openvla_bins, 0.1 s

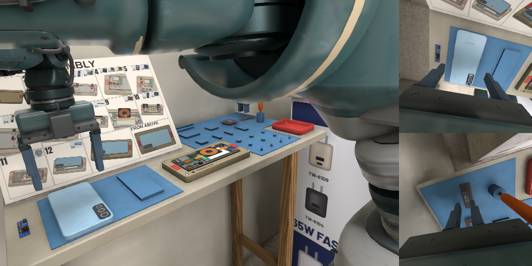R 169 -92 986, 7 95 30, 56 21 -80, 21. L -231 71 460, 6 95 31, 79 -23 56, 92. Base. Camera 271, -6 -95 -31

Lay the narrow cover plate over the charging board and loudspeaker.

128 128 128 128 128 128 49 128 128 128 128 128 128 212 128 128 128
